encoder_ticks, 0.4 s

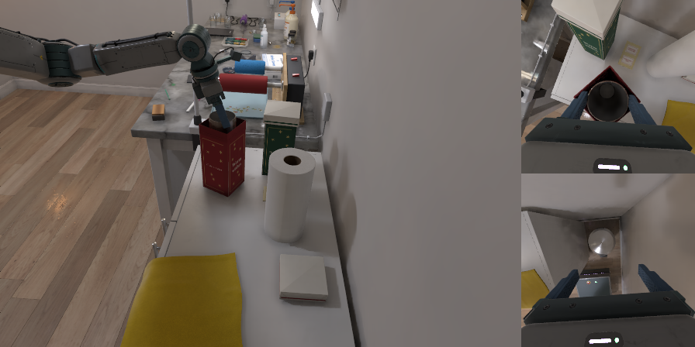R joints 48 0 68 0 -115 0, 724 -239 224, 0 0 -100, 0 -100 0, 110. L joints 12 61 94 55 -86 20, 550 617 242, 30 9 -95, 30 -96 0, 74. Torso joints 859. Camera 671 -225 687, -1 80 -60, 100 5 5
2592,2048,2819,2048,735,2048,110,2185,2738,3113,2673,1064,2274,74,859

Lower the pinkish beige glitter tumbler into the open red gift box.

2591,2049,2819,2048,734,2048,110,2177,2731,3109,2664,1072,2281,64,859
